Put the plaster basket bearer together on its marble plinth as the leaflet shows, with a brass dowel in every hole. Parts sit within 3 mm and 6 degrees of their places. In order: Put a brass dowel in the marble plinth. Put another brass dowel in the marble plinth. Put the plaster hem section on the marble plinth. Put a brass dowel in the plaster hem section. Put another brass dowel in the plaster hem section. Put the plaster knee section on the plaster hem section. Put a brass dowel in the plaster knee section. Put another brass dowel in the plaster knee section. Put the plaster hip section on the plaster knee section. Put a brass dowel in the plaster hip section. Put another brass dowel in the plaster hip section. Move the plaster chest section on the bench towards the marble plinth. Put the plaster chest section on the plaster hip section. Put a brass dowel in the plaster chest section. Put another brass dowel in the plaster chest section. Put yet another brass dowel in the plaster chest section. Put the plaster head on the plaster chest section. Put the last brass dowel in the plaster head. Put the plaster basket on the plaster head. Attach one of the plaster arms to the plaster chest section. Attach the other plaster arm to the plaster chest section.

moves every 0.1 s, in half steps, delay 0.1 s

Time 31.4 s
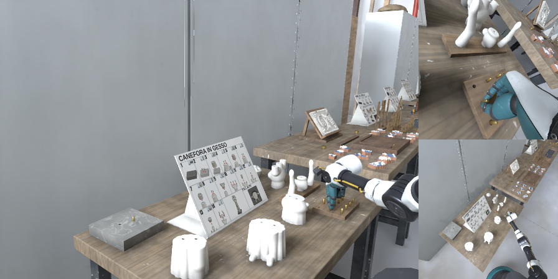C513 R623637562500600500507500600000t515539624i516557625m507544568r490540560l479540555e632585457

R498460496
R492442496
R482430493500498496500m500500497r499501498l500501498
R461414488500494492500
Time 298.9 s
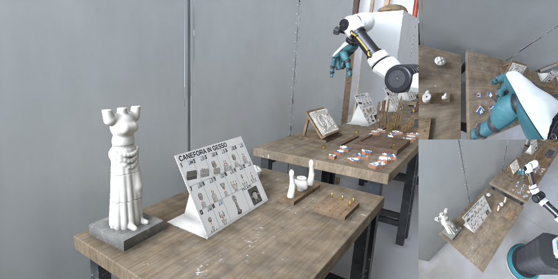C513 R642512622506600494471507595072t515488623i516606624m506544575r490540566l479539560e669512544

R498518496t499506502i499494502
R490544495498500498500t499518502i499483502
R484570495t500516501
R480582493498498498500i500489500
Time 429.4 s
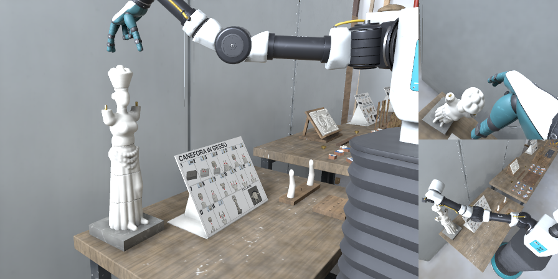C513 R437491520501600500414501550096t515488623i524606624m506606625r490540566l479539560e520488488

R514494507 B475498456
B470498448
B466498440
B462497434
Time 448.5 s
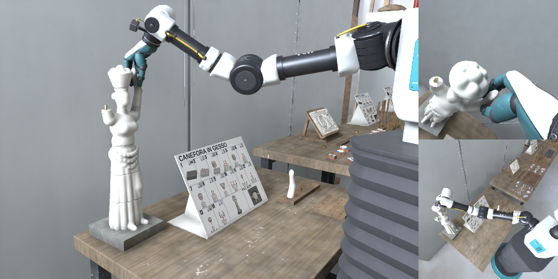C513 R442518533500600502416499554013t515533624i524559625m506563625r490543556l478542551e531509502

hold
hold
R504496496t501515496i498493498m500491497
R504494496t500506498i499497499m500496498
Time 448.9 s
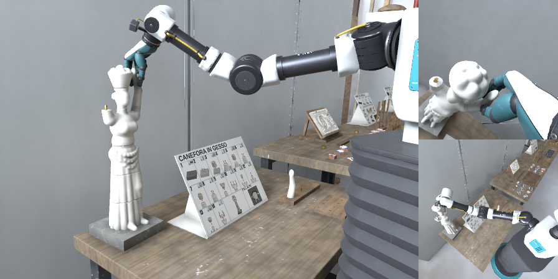C513 R442518533500600502416499555013t515533624i524559625m506563625r490543556l478542551e531508502

Rt500499500i500501500m500501500
R504490498t500497500i500503500m500503500
R504472498t500496500i500505500m500505500
R506452498t500486499i500513500m500514500r500499504l501498502
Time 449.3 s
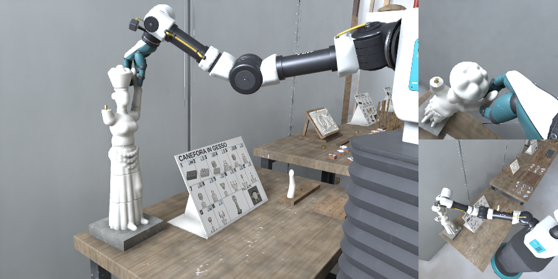C513 R441517533500600502416499555018t515530625i524562625m506565625r490543556l478542551e531508502

R506430498t500488499i500512500m500511500l500499503
R506422498t500492500m500506500r500498507l501498506
R508424500l500499504
R512440503r500500503
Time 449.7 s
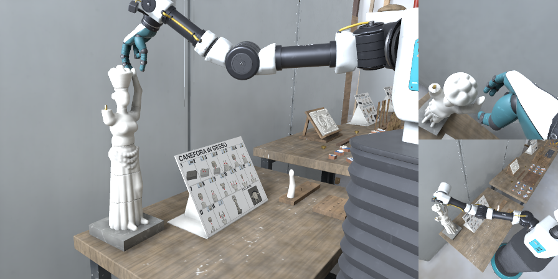C513 R442504533500600501416499555042t515518624i524574625m506576625r490541562l479540555e527499497

R525456514500502498500r500500502l500500502
R539466522r500500502
R552466529l500500502
R558460530r500500502
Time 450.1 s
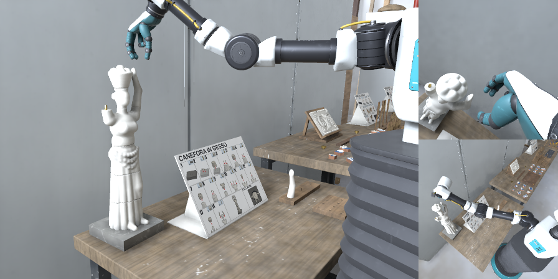C513 R445496535501600501417500555042t515519625i524574625m506575625r490541564l478540558e527492497

R556458527500498500500r500499501
R547464519
R531478510500498500500l501499501
R514490501
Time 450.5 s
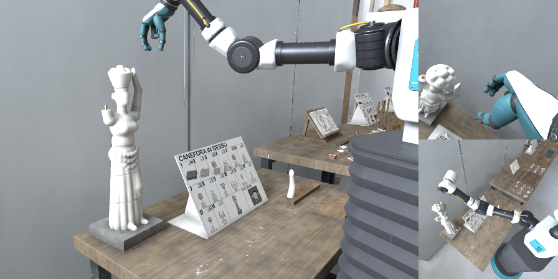C513 R456488542501600502416500554042t515519625i524574625m506575625r490540566l478540559e530494504

hold
hold
hold
hold
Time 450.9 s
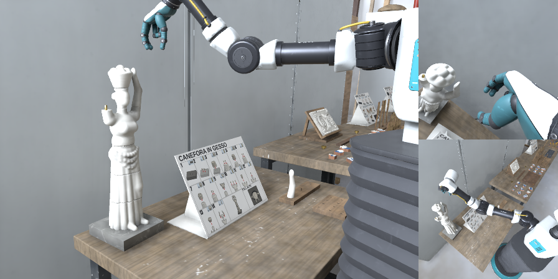C513 R457488542501600502416500554042t515519625i524574625m506575625r490540566l479539560e530495505

hold
R506496500
R506496500
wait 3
B496499499
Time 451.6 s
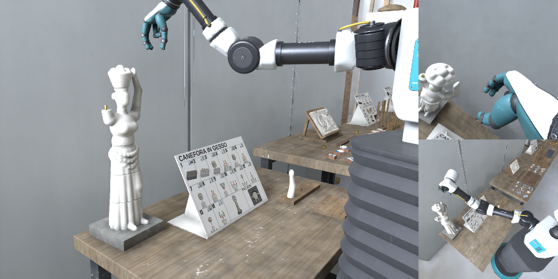C513 R457488542501600502416500554042t515519625i524574625m506575625r490540566l479539560e530495505

B490496497
B484494494
B477491492
B471489490
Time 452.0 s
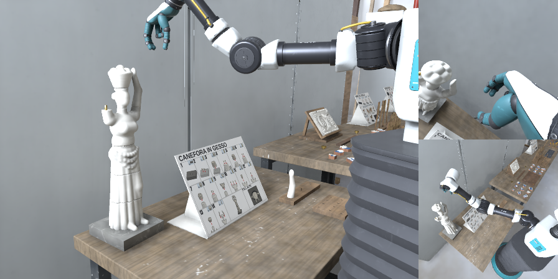C513 R460488546501600502416500555042t515519625i524574625m506575625r490540566l479539560e534495510

B465487488
B460486486
B457485485
B455484484
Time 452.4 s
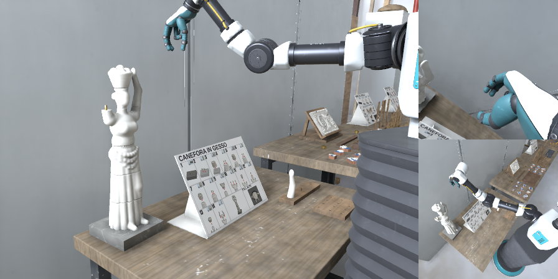C513 R472488563501600502418500558042t515519625i524574625m506575625r490540566l479539560e546495526

B453483484
B452483484
B453483484
B454483484
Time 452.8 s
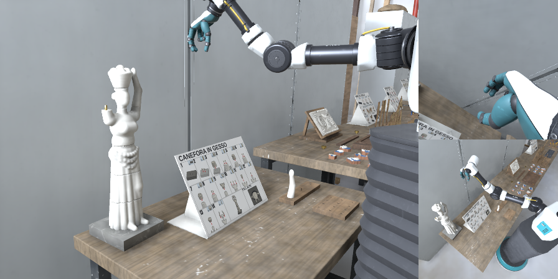C513 R493488586501600501421500561042t515519625i524574625m506575625r490540566l479539560e565495546

B457484485
B460486486
B464487488
B469489489
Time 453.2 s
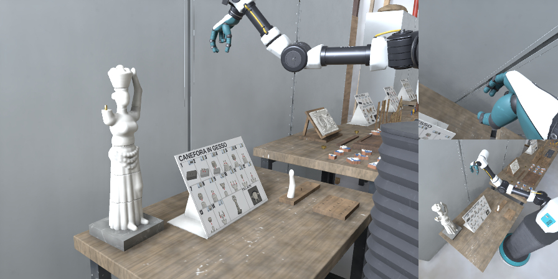C513 R516488612501600501424500565042t515519625i524574625m506575625r490540566l479539560e583495565

B475491491
B481493494
B488495496
hold
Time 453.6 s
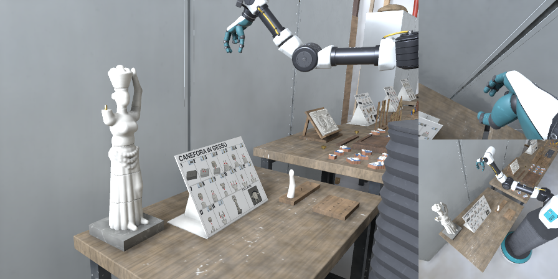C513 R529488624501600501426500567042t515519625i524574625m506575625r490540566l479539560e594495575

hold
hold
hold
hold
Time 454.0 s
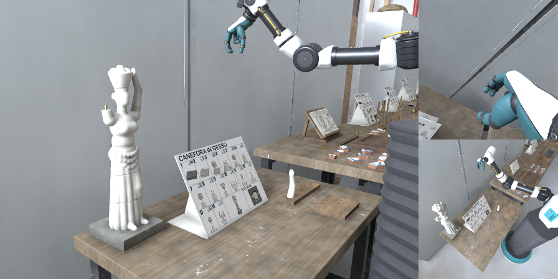C513 R529488625501600501426500568042t515519625i524574625m506575625r490540566l479539560e595495576

hold
hold
hold
hold
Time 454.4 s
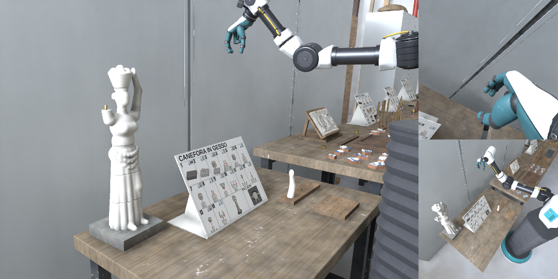C513 R530488625501600501426500568042t515519625i524574625m506575625r490540566l479539560e595495577

R496510496500488498500
R492526496498476496500
R488540497498462494500
R484550495498450492500
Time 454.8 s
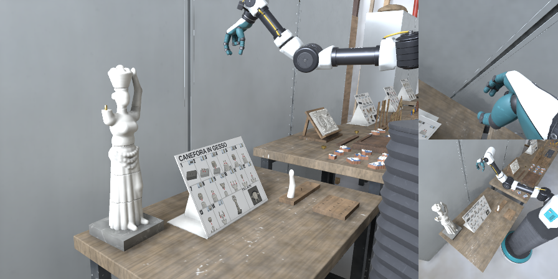C513 R528491625503600501421501562042t515519625i524574625m506575625r490540566l479539560e596496578

R485558491498444494500
R487564485496442494500
R493564486498442496500
R497564482498440498500
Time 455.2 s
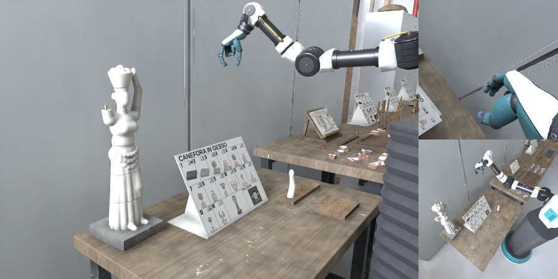C513 R525503624508600502404507528042t515519625i524574625m506575625r490540566l479539560e600499582

R503566480498440498500
R507568478496440498500
R515570477496440498500
R524568475496440498500
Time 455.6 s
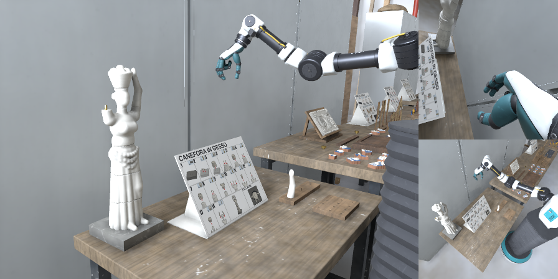C513 R524516621509600504401509491042t515519625i524574625m506575625r490540566l479539560e604503587

R530568474498440498500
R534568472498440498500
R540568470496442498500
R544566471496442498500
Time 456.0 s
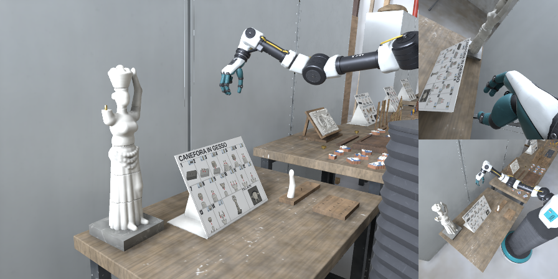C513 R529533616509599507417511445042t515519625i524574625m506575625r490540566l479539560e610506592

R548564469496440498500
R550564469496440498500
R554564469494440498500
R558562469494442498500
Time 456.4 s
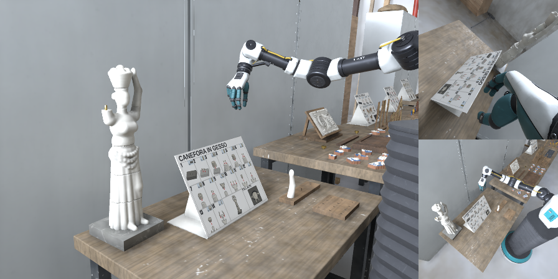C513 R536545611508599508443511418042t515519625i524574625m506575625r490540566l479539560e615510595

R562562468492440498500
R564562470494440500500
R566562470494442500500
R568560474494440500500
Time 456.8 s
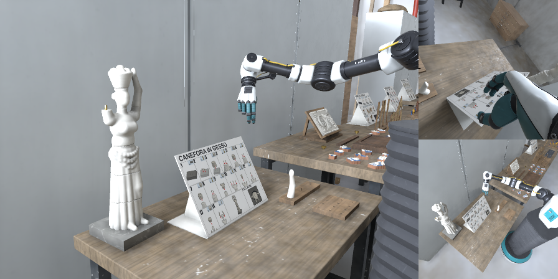C513 R548561604506600506488507401042t515519625i524574625m506575625r490540566l479539560e620513598

R569558478496440500500
R569556480498440500500
R569554482498440500500
R569554482498440500500
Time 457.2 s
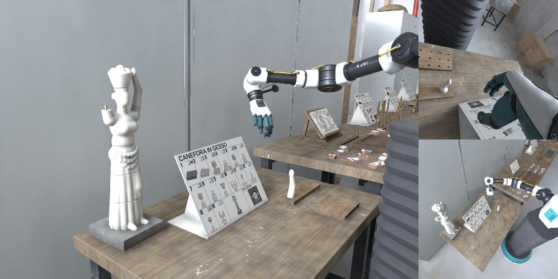C513 R562574600503600506530505405042t515519625i524574625m506575625r490540566l479539560e626515601

R569552484498440500500
R569548486498440500500
R569548486496440500500
R567546486496444500500
